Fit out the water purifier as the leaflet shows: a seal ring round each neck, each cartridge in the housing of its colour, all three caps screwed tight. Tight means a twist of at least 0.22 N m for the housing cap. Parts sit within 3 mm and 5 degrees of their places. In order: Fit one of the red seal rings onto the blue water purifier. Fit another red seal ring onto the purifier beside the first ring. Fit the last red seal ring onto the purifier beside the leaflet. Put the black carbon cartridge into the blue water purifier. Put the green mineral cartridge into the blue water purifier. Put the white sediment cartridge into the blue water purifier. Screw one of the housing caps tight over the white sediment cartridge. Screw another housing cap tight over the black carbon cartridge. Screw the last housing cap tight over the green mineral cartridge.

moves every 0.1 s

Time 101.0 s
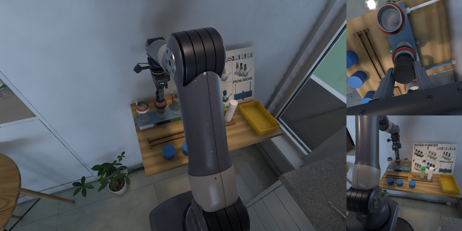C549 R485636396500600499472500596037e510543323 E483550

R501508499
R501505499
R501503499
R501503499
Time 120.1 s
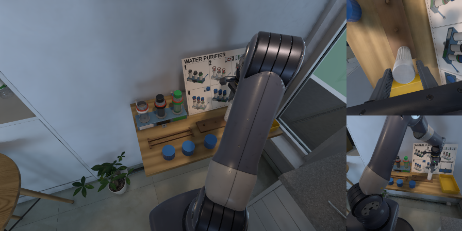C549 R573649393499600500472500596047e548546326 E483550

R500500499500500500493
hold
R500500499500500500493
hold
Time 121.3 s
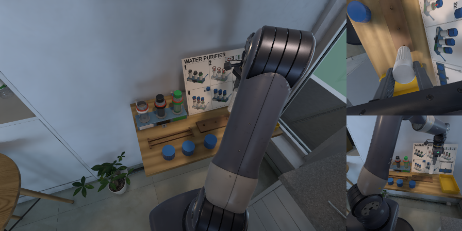C549 R574628393499600500472500596037e545540319 E483550

R499453498
R497453498
R493455499
R482461499
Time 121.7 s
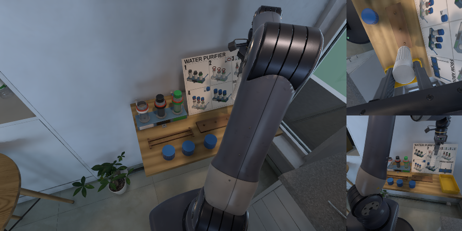C549 R572608393499600500472500596037e543537314 E483550

R470468498
R462481497
R458491497
R455497497
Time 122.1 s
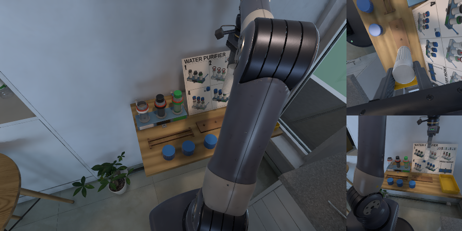C549 R559599392500600500472500596037e536534310 E483550

R454499497
R453500498
R454500498
R453499498
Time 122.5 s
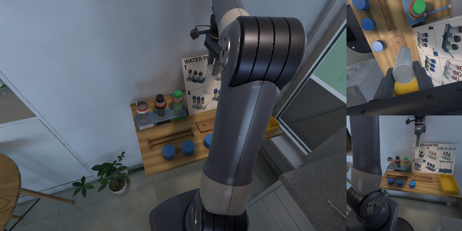C549 R536598392500600500472500596037e530532308 E483550

R454499498
R454499499
R454500498
R454500498
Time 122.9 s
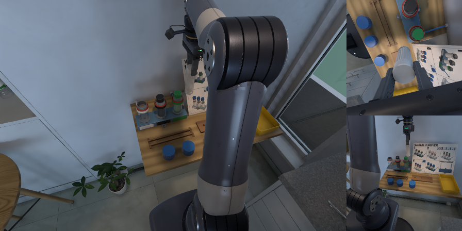C549 R515598391500600500472500596037e523532307 E483550

R454500498
R455499498
R455499498
R455500498
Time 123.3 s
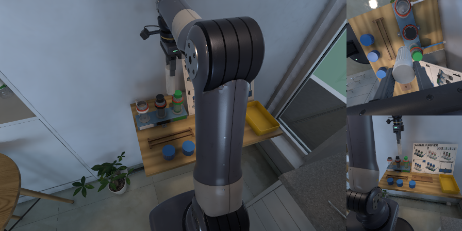C549 R498598391500600500472500596037e517533309 E483550

R455500498
R455500497
R455501498
R456507498
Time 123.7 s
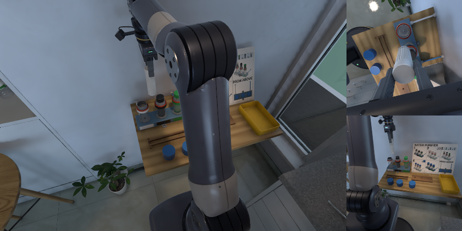C549 R478599390500600500472500596037e509536313 E483550

R461514498501501500500
R476521498
R491526498
R499523499
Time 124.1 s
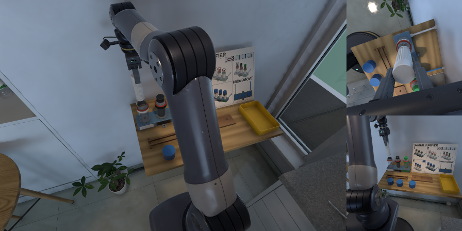C549 R463608390500600500472500596037e503539315 E483550

R501516499
R502508499
hold
hold
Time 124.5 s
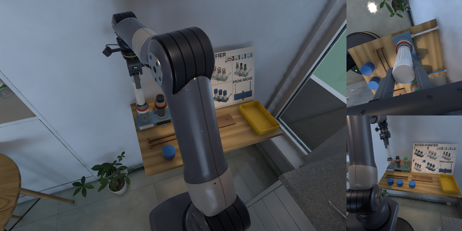C549 R463613390500600500472500596037e503540316 E483550

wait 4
R502499499
hold
hold
hold
R501501500
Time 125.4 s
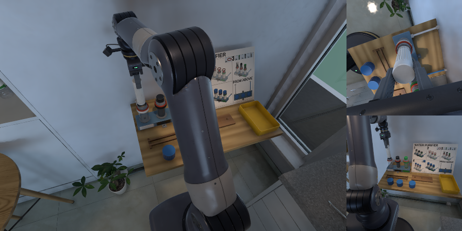C549 R464613390500600500472500596037e503540316 E483550

R501502500
R501504500
R501505499
R502505499
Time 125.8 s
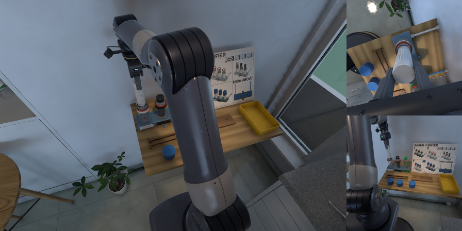C549 R464615390500600500472500596037e503540316 E483550

R502504499
R501503499
R500502499499499500500
hold
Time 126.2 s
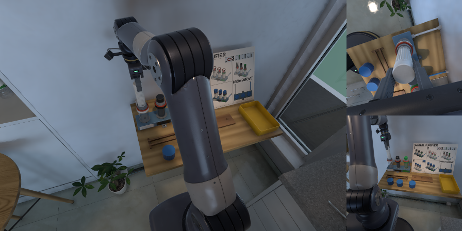C549 R464617390500600499472501596037e503540317 E483550

hold
hold
R501503500
R501508500
R502513500
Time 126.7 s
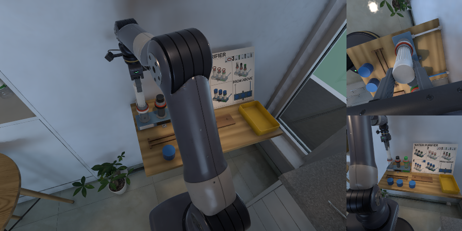C549 R464618390500600499472501596037e502541318 E483550

R502517499
R501520499
R501523499501501500500
R500523499
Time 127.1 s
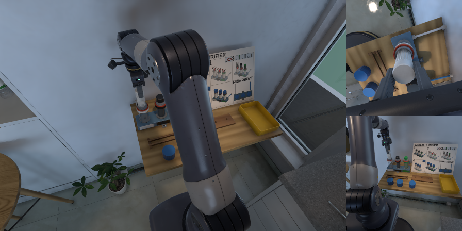C549 R464628390500600500472500596037e501542319 E483550

R500522500
R501519500
R501516500
R501511500
